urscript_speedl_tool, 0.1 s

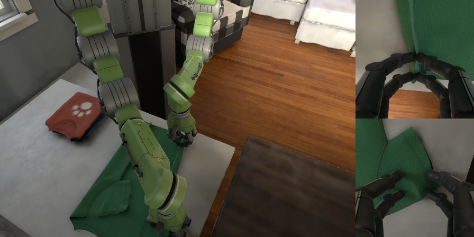R -28 712 191, 0 100 0, 91 0 -42, 36, tips 18 -26 147, 18 26 146, -18 26 146, -18 -26 146. L 17 708 491, 6 100 -2, -91 6 41, 0, tips 18 8 144, 18 -7 143, -18 -8 144, -18 8 143. Base. Camera 1490, 0 76 65, 100 0 0

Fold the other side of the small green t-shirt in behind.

speedl(in_tool([0.000, -0.005, 0.011, 0.00, 0.00, 0.00]), a=5) # right
rq_move(182) # right
set_thumb([0.000, 0.000, 0.000]) # right
set_index([0.000, 0.000, 0.000]) # right
set_middle([0.000, 0.000, 0.000]) # right
set_ring([0.000, 0.000, 0.000]) # right
speedl(in_tool([0.000, 0.000, 0.000, 0.00, 0.00, 0.00]), a=5) # left
rq_move(255) # left
set_thumb([0.000, 0.000, 0.000]) # left
set_index([0.000, 0.000, 0.000]) # left
set_middle([0.000, 0.000, 0.000]) # left
set_ring([0.000, 0.000, 0.000]) # left
set_base([0.000, 0.000, 0.00])
